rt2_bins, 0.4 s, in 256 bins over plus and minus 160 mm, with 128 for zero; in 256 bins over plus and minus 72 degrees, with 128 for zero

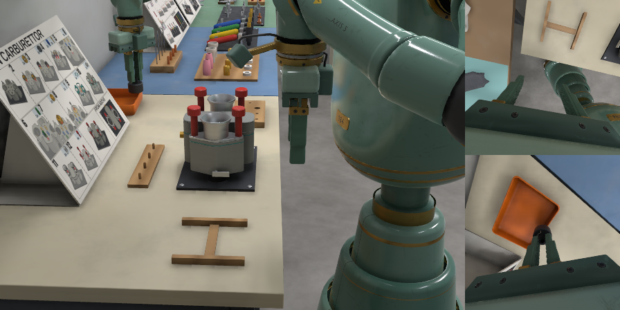R 501 -530 84, -1 1 -100, -85 -53 0, 13. L 325 245 193, 0 0 -100, -28 -96 0, 72. Base. Camera 590 1008 529, -20 -89 -40, -98 22 -1

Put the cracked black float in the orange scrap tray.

0 152 122 116 128 128 128 231 128 128 128 128 128 128 89 128 128 128
